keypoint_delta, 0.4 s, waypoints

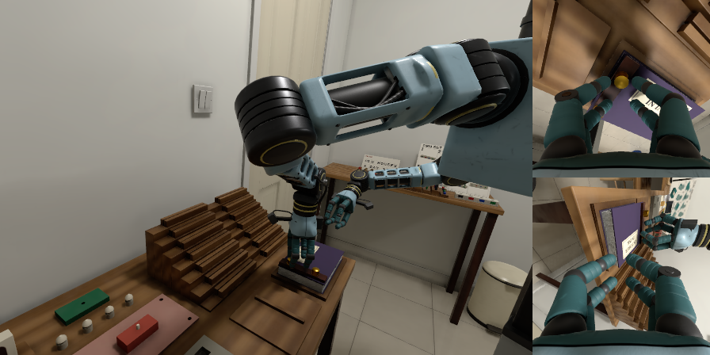R 256 364 785, -56 47 -68, -30 -88 -36, 12, tips 18 -14 131, 19 14 131, -19 14 131, -19 -14 131. L 118 390 591, 0 100 0, -3 0 100, 26, tips 19 21 131, 19 -21 131, -19 -21 131, -19 21 131. Base. Camera 454, 2 28 96, 100 -8 0

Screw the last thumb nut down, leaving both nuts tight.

R500500500501504501499496498t500500500i500500500m500500500r500500500 L488500518467500467532500534t500495500i500505500m500504500r500495500 B500500500
